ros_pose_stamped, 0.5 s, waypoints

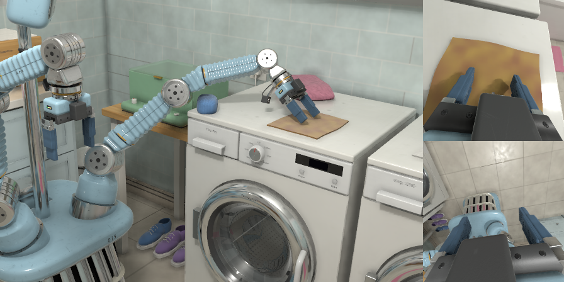R 425 -202 93, 0 0 -100, 0 -100 0, 94. L 646 558 29, 75 -2 -66, -3 -100 0, 71. Camera 1328 -876 545, -56 75 -37, 80 61 3
right_pose: {position: {x: 0.4249, y: -0.2016, z: 0.0925}, orientation: {x: 1.000, y: 0.000, z: 0.000, w: 0.001}}
right_gripper: {position: 0.0940}
left_pose: {position: {x: 0.6455, y: 0.5578, z: 0.0290}, orientation: {x: 0.911, y: -0.011, z: 0.412, w: 0.007}}
left_gripper: {position: 0.0711}

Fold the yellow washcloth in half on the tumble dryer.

right_pose: {position: {x: 0.4247, y: -0.2019, z: 0.0926}, orientation: {x: 1.000, y: 0.000, z: 0.000, w: 0.000}}
left_pose: {position: {x: 0.6474, y: 0.5581, z: 0.0270}, orientation: {x: 0.910, y: -0.011, z: 0.414, w: 0.006}}
